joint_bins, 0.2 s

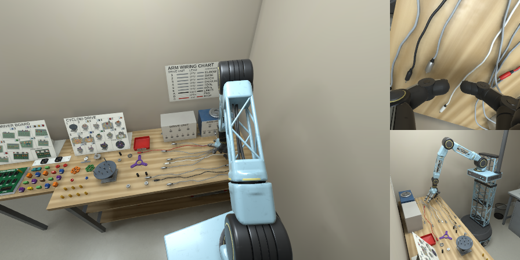R joints 16 58 -6 108 -2 8 -35, 644 -247 80, 8 -13 -99, 94 33 3, 17, tips 0 -22 158, 30 125 157, 0 19 160, -30 124 157. Torso joints 721. Base. Camera 17 178 1075, 67 -22 -71, -31 -95 0

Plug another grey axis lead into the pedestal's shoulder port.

128 128 127 133 141 126 143 30 128 128 128 128 128 128 128 128 128 128 128 128 128 128 128 128
